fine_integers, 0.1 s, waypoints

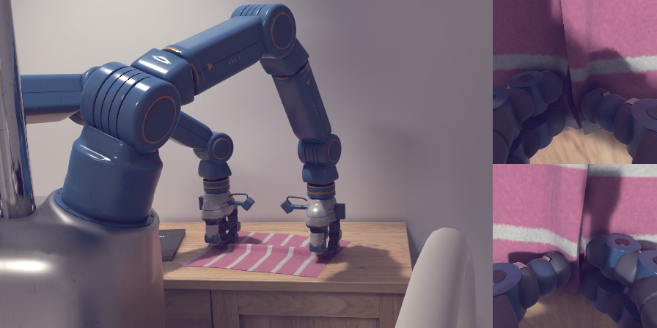R 478 -418 19, 4 -1 -100, 97 -23 4, 8, tips 0 -15 112, 15 17 115, -15 15 115. L 532 -181 20, 4 -2 -100, -97 23 -4, 12, tips 0 17 112, 15 -18 116, -15 -18 115. Camera -969 -538 496, 96 19 -19, 18 -98 -5
47760,-41753,1931,24415,19332,393,799,0,-1473,11206,1533,1671,11529,-1518,1501,11485,53229,-18052,1987,-19333,24560,-586,1200,0,1652,11235,1527,-1785,11586,-1516,-1832,11545

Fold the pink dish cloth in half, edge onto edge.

47650,-41767,1243,24511,19419,188,1888,0,-2126,11573,1533,2010,11753,-1518,1985,11749,53148,-18009,1432,-19333,24601,-417,1885,0,2071,11449,1527,-1763,11574,-1517,-1961,11655
